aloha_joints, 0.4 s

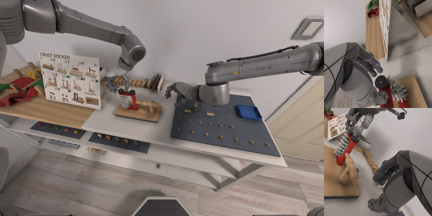R joints 95 64 -94 125 -151 32 -99, 577 -52 134, 31 28 -91, 66 62 42, 40, tips 14 23 134, 26 79 135, 7 79 136, -11 43 71. L joints 113 45 -116 82 -80 94 -40, 630 220 161, 0 0 -100, 3 -100 0, 42, tips 14 -22 134, 25 -80 136, 6 -80 136, -11 -43 71. Torso joints 630. Base. Head 0 46. Camera 137 0 530, 70 0 -72, 0 -100 0
[1.968, 0.786, -2.032, 1.439, -1.402, 1.636, -0.700, 0.41, 0.014, -0.022, 0.134, 0.025, -0.080, 0.136, 0.006, -0.080, 0.136, -0.011, -0.043, 0.071, 1.650, 1.121, -1.638, 2.176, -2.640, 0.564, -1.735, 0.38, 0.014, 0.023, 0.134, 0.026, 0.079, 0.135, 0.007, 0.079, 0.136, -0.011, 0.043, 0.071, 0.630, 0.000, 0.000, 0.000, 0.002, 0.797]

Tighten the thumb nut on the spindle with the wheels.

[1.913, 0.722, -2.063, 1.197, -1.137, 1.803, -0.383, 0.41, 0.014, -0.022, 0.134, 0.025, -0.079, 0.135, 0.006, -0.080, 0.136, -0.011, -0.043, 0.071, 1.655, 1.122, -1.639, 2.176, -2.634, 0.562, -1.737, 0.39, 0.014, 0.022, 0.134, 0.026, 0.079, 0.135, 0.007, 0.079, 0.136, -0.011, 0.043, 0.071, 0.629, 0.000, 0.000, 0.000, 0.003, 0.797]
